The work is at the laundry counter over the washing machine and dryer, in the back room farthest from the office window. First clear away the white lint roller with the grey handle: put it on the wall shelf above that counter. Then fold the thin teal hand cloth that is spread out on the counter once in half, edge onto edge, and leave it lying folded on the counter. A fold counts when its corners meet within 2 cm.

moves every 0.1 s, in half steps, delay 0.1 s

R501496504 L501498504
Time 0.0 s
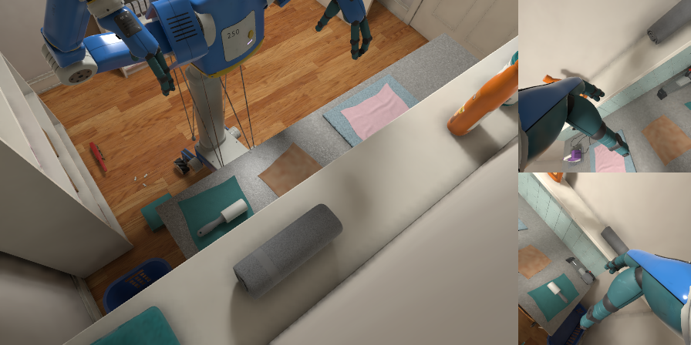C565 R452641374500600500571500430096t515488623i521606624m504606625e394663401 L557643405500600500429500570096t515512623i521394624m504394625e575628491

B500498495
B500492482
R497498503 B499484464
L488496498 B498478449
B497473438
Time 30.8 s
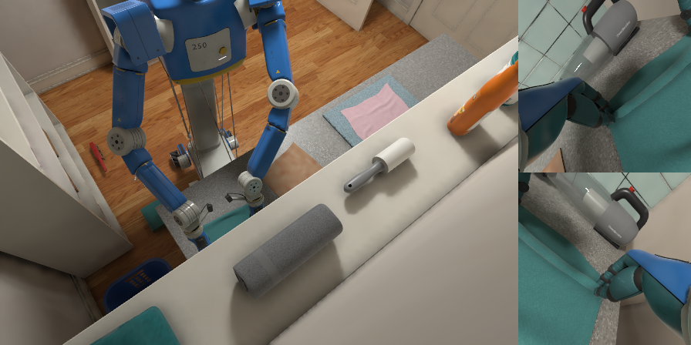C565 R472816314500600500548500412001t516539624i520556626m505553624e405746394 L519816340500600500452500588000t516461625i521445625m504446624e536722427

Rt499485500i501514499m500514501 Lt499516500i500485500m500484501
Rt499483500i501513499m500513501 Lt500516500i500486500m500487501
Rt500493500i500505500m500506501 Lt500507500i500494500m500494500
Li500499500m500499500
R502494502t500501500 L500494504t500499500
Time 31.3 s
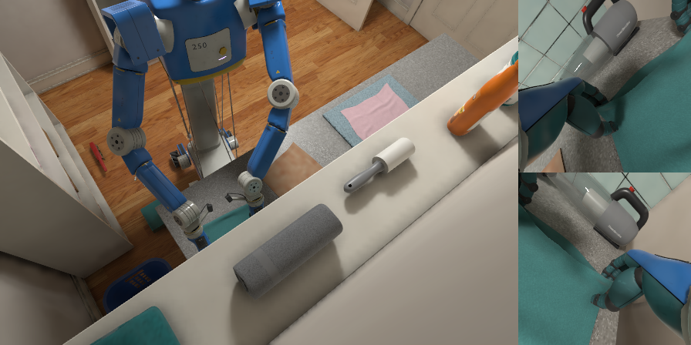C565 R472816314500600500548500412032t515523624i521570625m504570626e405746394 L519816340500600500452500588032t515477624i521429625m504430625e536722427

R504478496 L504480498
R508458490t500501500 L508460492
R510432488 L512432488
R508416492e486472478 L508414492
R498404508e468472486 L498404510
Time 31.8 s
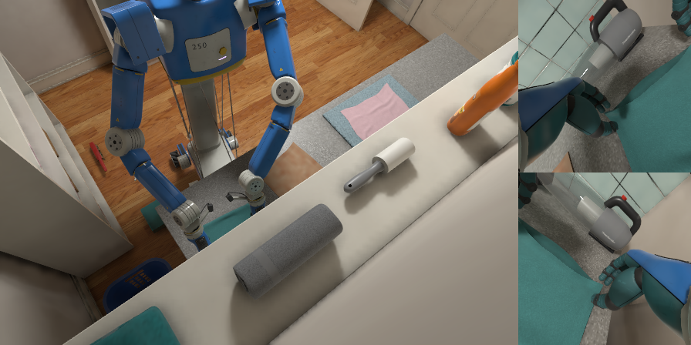C565 R474805312500600500548500412030t515524624i521570625m504570626e403743391 L520805337500600500452500588030t515476624i521430625m504430625e541714425

R486408530e452478496 L486408530
R476426550 L476424550
R470442560 L472442560
R470460558 L472460558
R474470550 L476470550
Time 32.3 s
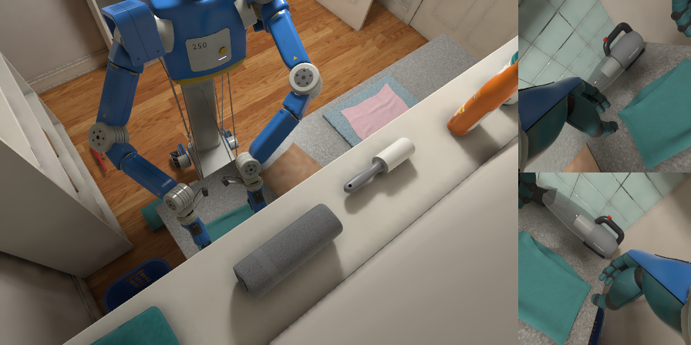C565 R468789322500600500548500412030t515524624i521570625m504570626e390740394 L515789347500600499452501588030t515476624i521430625m504430625e552701426

R482478538 L480480540
R488482528 L486484530
R494488518 L494488518
hold
hold
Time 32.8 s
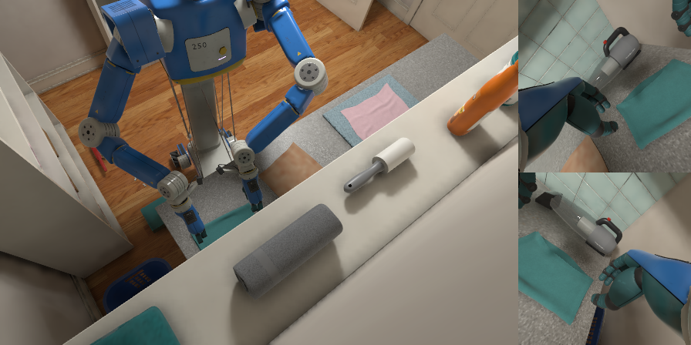C565 R465786327500600500548500412030t515524624i521570625m504570626e384740396 L512786353500600500452500588030t515476624i521430625m504430625e555698426

hold
hold
L500498504
hold
hold
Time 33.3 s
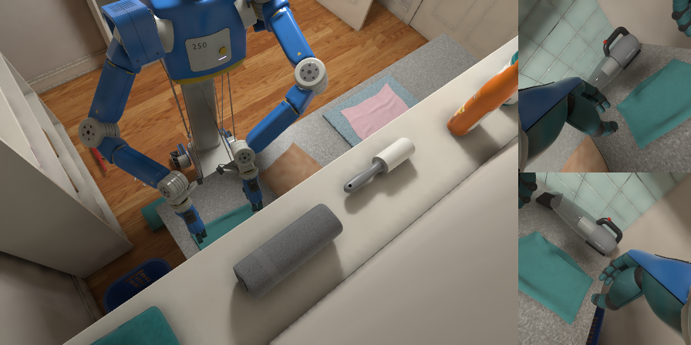C565 R465786327500600500548500412030t515524624i521570625m504570626e385740396 L512786353500600500452500588030t515476624i521430625m504430625e555698426

hold
hold
hold
hold
hold
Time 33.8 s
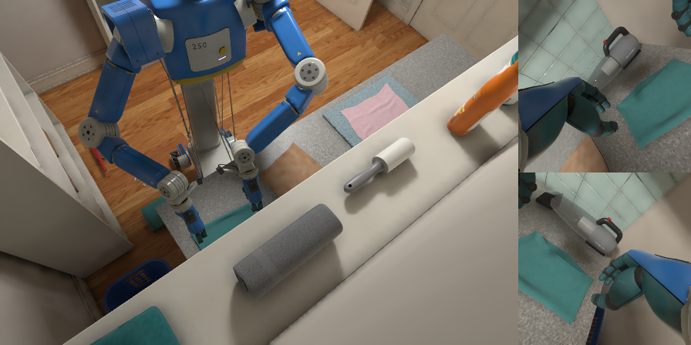C565 R465786327500600500548500412030t515524624i521570625m504570626e385740396 L512786353500600500452500588030t515476624i521430625m504430625e555698426

done
